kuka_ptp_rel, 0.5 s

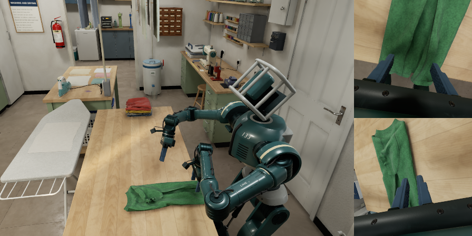R joints 64 48 -58 114 76 -77 62, 479 -128 1009, 30 41 -86, 2 -91 -42, 16. L joints 78 22 -86 124 72 -95 101, 329 23 950, 14 -4 -99, 2 -100 4, 73. Torso joints 412. Base. Camera 604 913 1790, -17 -87 -46, -98 18 2

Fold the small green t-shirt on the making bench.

R: PTP_REL {A1 0.83, A2 0.13, A3 -0.29, A4 -0.01, A5 0.60, A6 -0.11, A7 0.15}
L: PTP_REL {A1 -1.73, A2 -2.44, A3 -5.16, A4 -3.57, A5 -3.97, A6 2.03, A7 -0.44}
L: GRIP(80.1)
SET_torso({t1 -3.9})
